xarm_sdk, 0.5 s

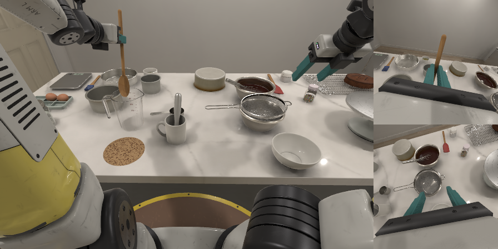R 501 -359 275, 57 0 -82, 0 -100 0, 65. L 657 242 341, 92 -17 -35, -18 -98 0, 11. Camera -50 0 506, 80 1 -60, 1 -100 0
right.set_servo_cartesian([500.6, -359.0, 275.4, -179.9, -35.0, 0.0])
right.set_gripper_position(504)
left.set_servo_cartesian([657.0, 242.4, 340.8, -179.8, -69.7, -10.3])
left.set_gripper_position(84)

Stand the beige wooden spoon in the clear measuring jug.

right.set_servo_cartesian([500.6, -358.9, 275.4, -179.9, -35.0, 0.0])
left.set_servo_cartesian([667.4, 240.8, 243.0, -179.9, -64.6, -10.2])
left.set_gripper_position(3)
